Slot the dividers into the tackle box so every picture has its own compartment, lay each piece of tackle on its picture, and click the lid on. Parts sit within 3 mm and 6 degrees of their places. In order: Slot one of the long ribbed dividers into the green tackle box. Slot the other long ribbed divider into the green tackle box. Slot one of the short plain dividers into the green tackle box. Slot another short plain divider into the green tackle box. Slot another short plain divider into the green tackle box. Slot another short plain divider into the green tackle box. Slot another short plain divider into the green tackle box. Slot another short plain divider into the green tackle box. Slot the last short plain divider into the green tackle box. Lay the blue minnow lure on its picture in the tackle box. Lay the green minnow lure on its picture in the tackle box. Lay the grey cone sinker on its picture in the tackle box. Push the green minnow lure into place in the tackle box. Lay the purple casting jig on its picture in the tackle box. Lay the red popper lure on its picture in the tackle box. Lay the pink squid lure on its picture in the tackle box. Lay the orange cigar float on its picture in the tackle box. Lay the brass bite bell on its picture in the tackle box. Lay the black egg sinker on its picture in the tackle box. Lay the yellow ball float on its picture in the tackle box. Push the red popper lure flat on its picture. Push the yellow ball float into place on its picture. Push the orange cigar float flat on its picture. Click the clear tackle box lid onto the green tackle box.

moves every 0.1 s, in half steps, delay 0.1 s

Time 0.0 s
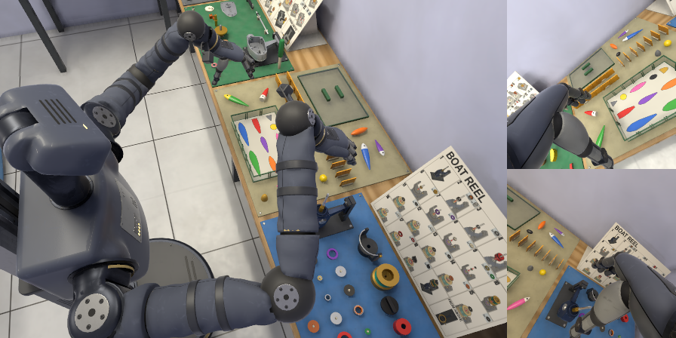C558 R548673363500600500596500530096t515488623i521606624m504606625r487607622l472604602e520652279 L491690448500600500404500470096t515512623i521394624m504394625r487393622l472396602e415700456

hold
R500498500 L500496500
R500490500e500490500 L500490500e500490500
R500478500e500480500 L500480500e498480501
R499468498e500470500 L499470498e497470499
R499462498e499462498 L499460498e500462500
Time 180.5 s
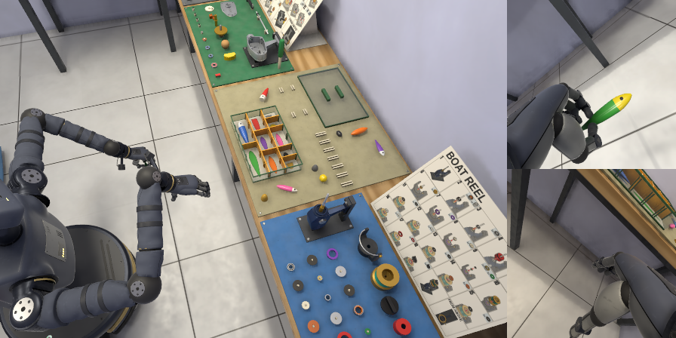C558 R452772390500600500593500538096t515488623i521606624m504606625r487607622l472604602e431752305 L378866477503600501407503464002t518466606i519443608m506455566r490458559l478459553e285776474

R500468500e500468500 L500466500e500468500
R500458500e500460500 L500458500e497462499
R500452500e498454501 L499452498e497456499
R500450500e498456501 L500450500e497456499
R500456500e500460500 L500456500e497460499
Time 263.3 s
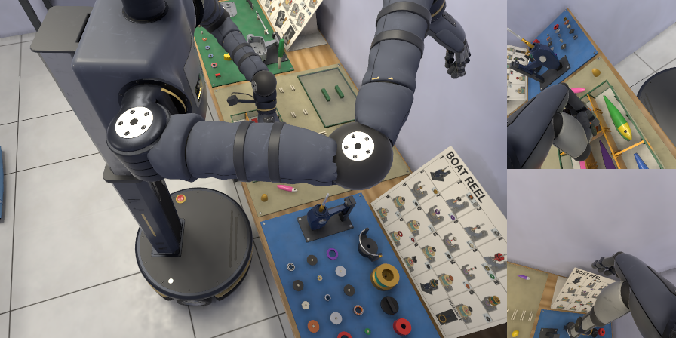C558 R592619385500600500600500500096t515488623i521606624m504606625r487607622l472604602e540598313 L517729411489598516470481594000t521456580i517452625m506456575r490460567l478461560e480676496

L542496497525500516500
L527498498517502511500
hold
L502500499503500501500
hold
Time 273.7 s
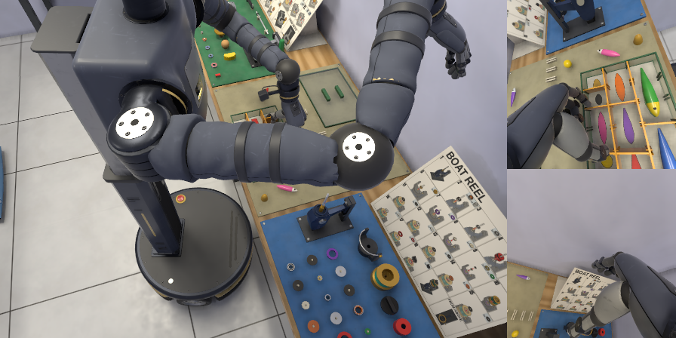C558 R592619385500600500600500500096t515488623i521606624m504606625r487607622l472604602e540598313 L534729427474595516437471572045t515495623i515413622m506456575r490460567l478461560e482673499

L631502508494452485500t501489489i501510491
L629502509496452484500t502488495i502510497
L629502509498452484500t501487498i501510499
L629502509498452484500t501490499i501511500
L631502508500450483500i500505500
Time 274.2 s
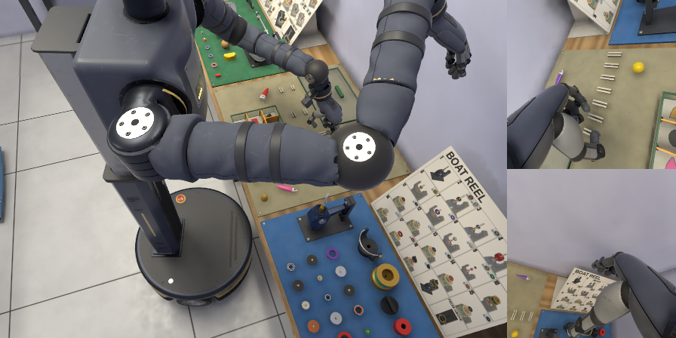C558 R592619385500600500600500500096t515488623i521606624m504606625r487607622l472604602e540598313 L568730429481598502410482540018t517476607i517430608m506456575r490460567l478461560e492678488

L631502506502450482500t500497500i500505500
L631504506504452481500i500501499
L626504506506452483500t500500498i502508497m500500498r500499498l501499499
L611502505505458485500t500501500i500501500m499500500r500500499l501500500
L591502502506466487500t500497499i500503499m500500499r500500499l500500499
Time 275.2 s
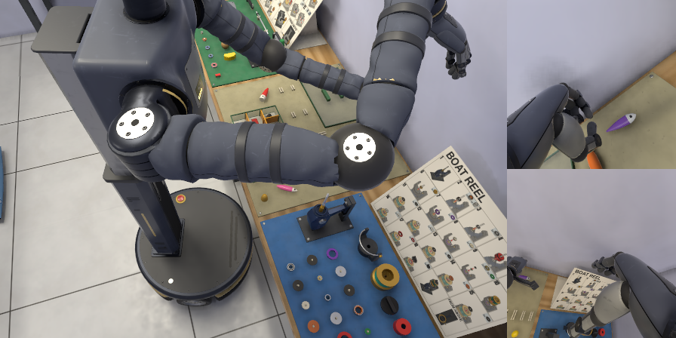C558 R592619385500600500600500500096t515488623i521606624m504606625r487607622l472604602e540598313 L619731431503600500403502476002t518466605i519442606m506457574r490460566l479460559e519673454

Li500499500
L500502500
L500512500
L498524501
L496538501
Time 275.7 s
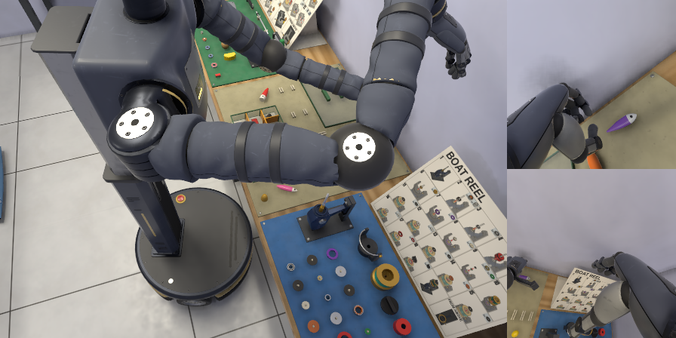C558 R592619385500600500600500500096t515488623i521606624m504606625r487607622l472604602e540598313 L619732431503600501403503476006t518468606i518438608m506456574r490460566l478461560e519673454

L497546499
L498550501
L500548500
L500540500
L500530500501500497500
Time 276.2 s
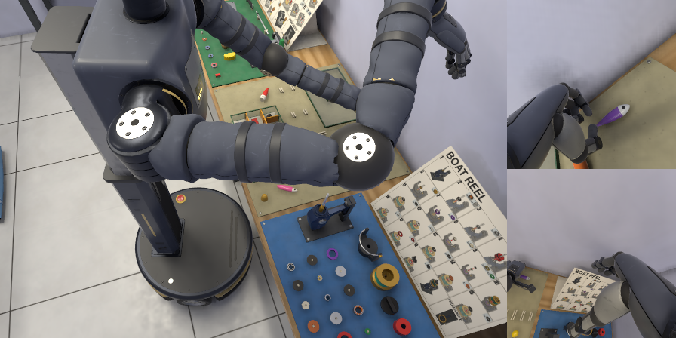C558 R592619385500600500600500500096t515488623i521606624m504606625r487607622l472604602e540598313 L619745432503600501403503476006t518468606i518438608m506456574r490460566l478461560e520673448

L500522500
L500514500
hold
L498502501
hold
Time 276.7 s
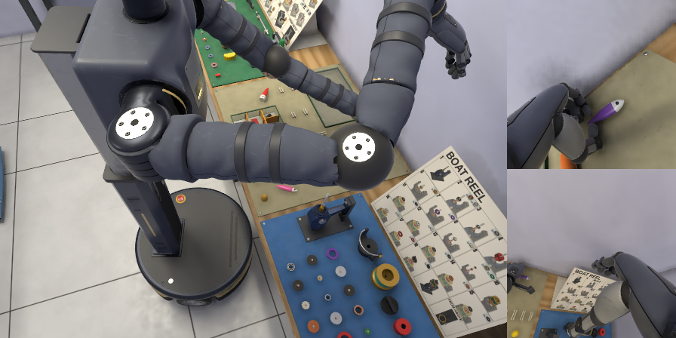C558 R592619385500600500600500500096t515488623i521606624m504606625r487607622l472604602e540598313 L619749432504600501403504476006t517468606i518438608m506456574r490460566l478461560e521672446

Lt500500501
Lt500496501i500504501
hold
Lt500496500i500505500
L500504500t500497500i501506500
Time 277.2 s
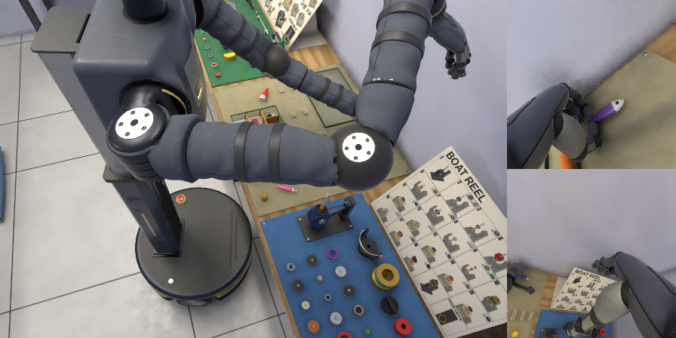C558 R592619385500600500600500500096t515488623i521606624m504606625r487607622l472604602e540598313 L619749432504600501403504476002t518465607i518440608m506456574r490460566l478461560e521672446

hold
Li501505500
Lt500501500i500501500
Lt500501499i500502499
Lt500499498i500503498m500500497r500500497l501500498
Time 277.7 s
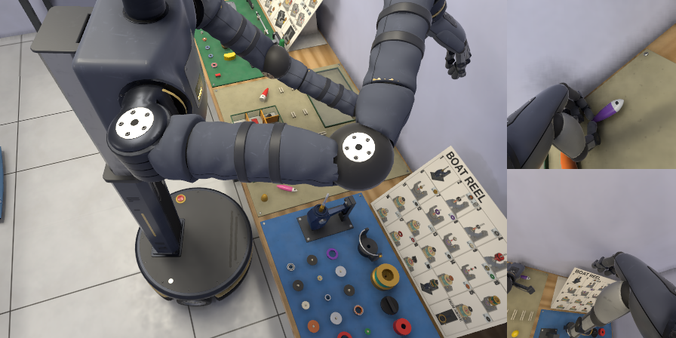C558 R592619385500600500600500500096t515488623i521606624m504606625r487607622l472604602e540598313 L619749432504600501403504476000t518463606i519445608m506456574r490460566l478461560e521672446

Lt501497498i501505498
Lm500500497r500500497l501500497
Lm500500497r500500497l500500497
Lt500496498m500500497r500500497
Li500504498m500500497r500500497l501499498
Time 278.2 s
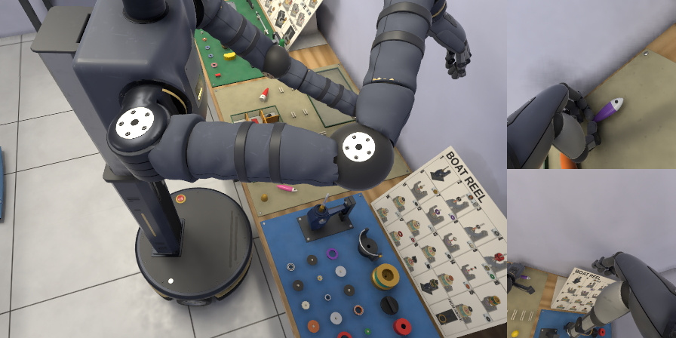C558 R592619385500600500600500500096t515488623i521606624m504606625r487607622l472604602e540598313 L619749432504600501403504476000t518464606i519447607m506456569r490460561l479461556e521672446

Lm500500497r500500497l501499498
Lm500500497l501499498
hold
Lm500500497r499499498l500500498
hold
hold
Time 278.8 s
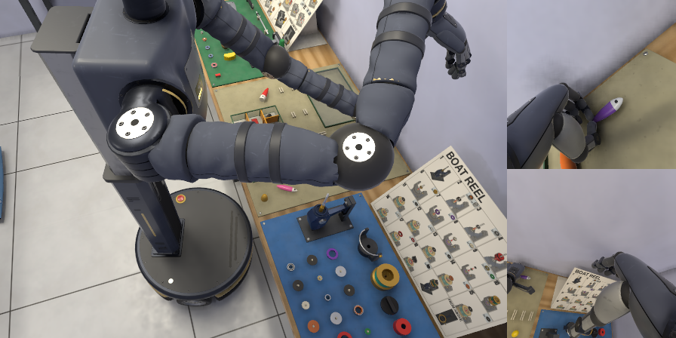C558 R592619385500600500600500500096t515488623i521606624m504606625r487607622l472604602e540598313 L619749432504600501403504476000t518464605i519447607m507456565r490460558l479460553e521672446

L500500500m500499499r500499499l500499499
L500498500
L500496500
L500494500t500497499i500503499r500498499
L500492500t500498500i500502500m500500502r500499501l500500501
L500490500m500500503r500500502l500500502
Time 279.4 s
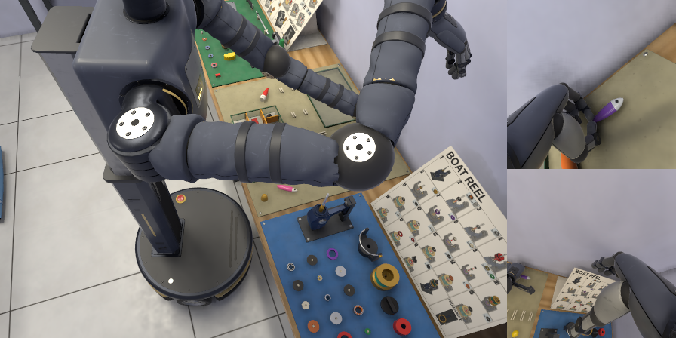C558 R592619385500600500600500500096t515488623i521606624m504606625r487607622l472604602e540598313 L619749432504600501403504476000t518464606i519447607m507455563r490458557l478459551e521672447

L500486500m500501503r500501503l500501502
L500484500m500501503l501501502
L499480503e499502520
L500478500e499500520
L500484500e500500511
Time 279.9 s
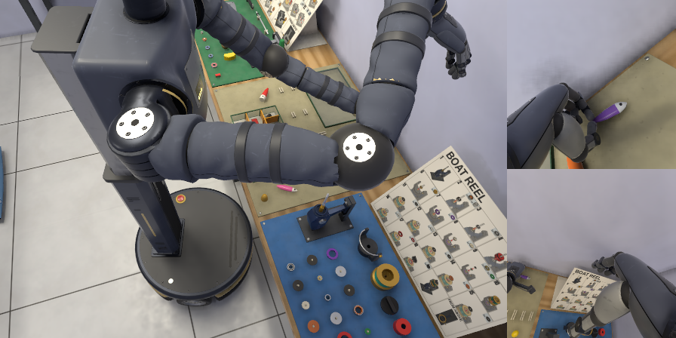C558 R592619385500600500600500500096t515488623i521606624m504606625r487607622l472604602e540598313 L619745432504600501403504476000t518463606i519447609m507457567r490459559l479460554e520673450

Le501500502
hold
hold
L500510500
L500520500
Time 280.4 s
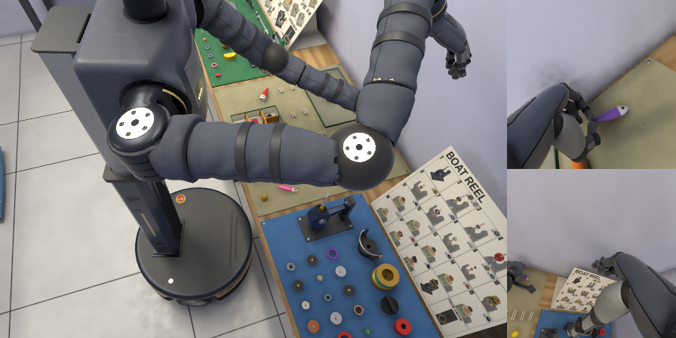C558 R592619385500600500600500500096t515488623i521606624m504606625r487607622l472604602e540598313 L619743432504600501403504476000t517464606i519447609m507457567r490459559l479460554e520673451

L500524500
L500522500t500497499i501504498r500500501l500500501
L500518500
L499512498
hold
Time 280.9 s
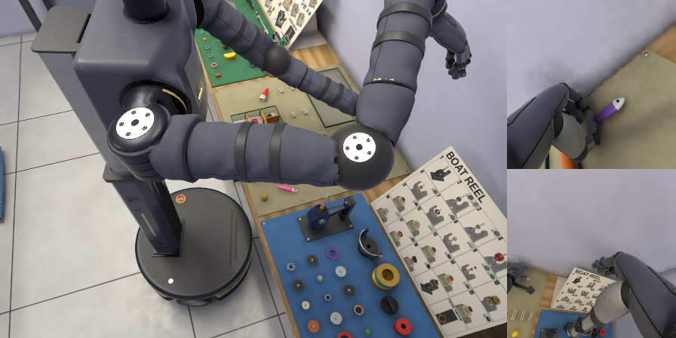C558 R592619385500600500600500500096t515488623i521606624m504606625r487607622l472604602e540598313 L619749432504600501403504476000t517463606i519448608m507457567r490459560l479460555e521672447

hold
Lt500497498l500500499
Lt501496498i501504497m500499499r500500499
L498504501t500497498i500503498
Lt500499500i500501500m500500499
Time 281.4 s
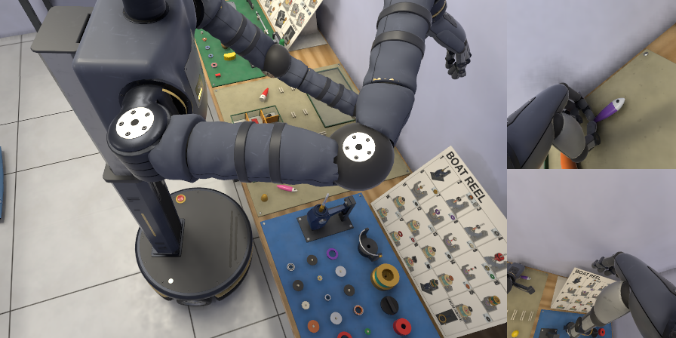C558 R592619385500600500600500500096t515488623i521606624m504606625r487607622l472604602e540598313 L619749432504600501403504476000t517463606i520448608m507456567r490459560l478460554e521672447

Lt500501500i500499500m500501501r500500501l500500501
Lt500503500i500498500r500500501
Lt500504501i500496501
Lt500505501i499495501
Lt500511502i498485501m500500503r500500502l500500502
